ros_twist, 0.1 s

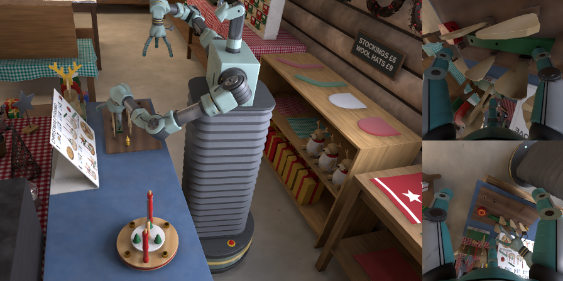R 334 -391 339, 0 0 -100, 0 100 0, 142, tips 0 -82 147, 71 41 147, -71 41 147. L 570 -164 92, 22 -56 -80, -39 70 -60, 142, tips 0 82 147, 71 -41 147, -71 -41 146. Base. Camera 424 1394 1066, -20 -78 -59, -98 17 10

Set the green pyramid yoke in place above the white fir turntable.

right_twist: {linear: {x: 0.000, y: 0.000, z: 0.000}, angular: {x: 0.00, y: 0.00, z: 0.00}}
right_gripper: {position: 0.142}
right_thumb: {thumb_x: 0.000, thumb_y: 0.000, thumb_z: 0.000}
right_index: {index_x: 0.000, index_y: 0.000, index_z: 0.000}
right_middle: {middle_x: 0.000, middle_y: 0.000, middle_z: 0.000}
left_twist: {linear: {x: -0.007, y: 0.036, z: -0.019}, angular: {x: 0.00, y: 0.00, z: 0.00}}
left_gripper: {position: 0.142}
left_thumb: {thumb_x: 0.000, thumb_y: 0.000, thumb_z: 0.000}
left_index: {index_x: 0.000, index_y: 0.000, index_z: 0.000}
left_middle: {middle_x: 0.000, middle_y: 0.000, middle_z: 0.000}
cmd_vel: {linear: {x: 0.000, y: 0.000}, angular: {z: 0.00}}
